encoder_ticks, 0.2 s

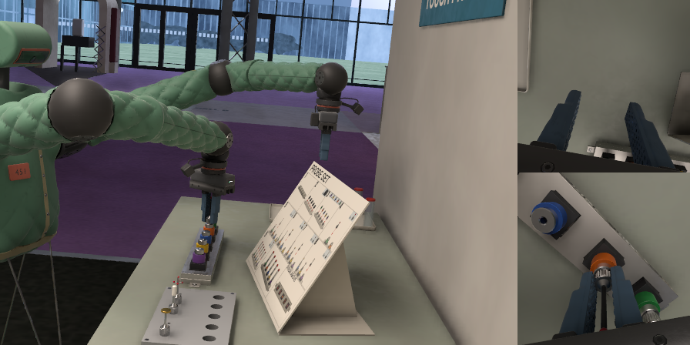R joints 110 20 -103 110 -74 78 9, 645 97 925, 0 0 -100, -97 23 0, 16. L joints 121 43 -111 82 111 -93 53, 873 329 1092, 0 0 -100, 30 -95 0, 46. Torso joints 513. Base. Camera 1301 -1466 1375, -32 93 -19, 94 34 8
3301,2274,871,3295,1201,2935,2154,16,3422,2541,782,2985,3314,987,2653,46,513,0,0,2048

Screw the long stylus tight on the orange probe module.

3323,2268,845,3293,1218,2911,2475,0,3422,2540,782,2985,3314,987,2653,46,513,0,0,2048
